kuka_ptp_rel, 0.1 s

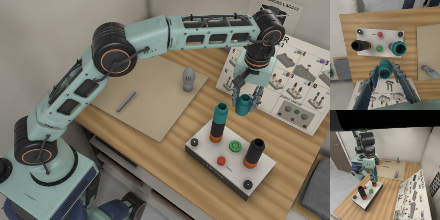R joints 41 41 -9 56 6 82 -53, 465 -437 1036, 1 0 -100, -9 100 0, 41. Torso joints 305. Base. Camera -115 -528 1746, 49 33 -81, 52 -86 -4

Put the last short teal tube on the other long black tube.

PTP_REL {A1 2.22, A2 0.63, A3 -0.08, A4 -1.91, A5 0.18, A6 1.49, A7 -2.14}
GRIP(30.1)
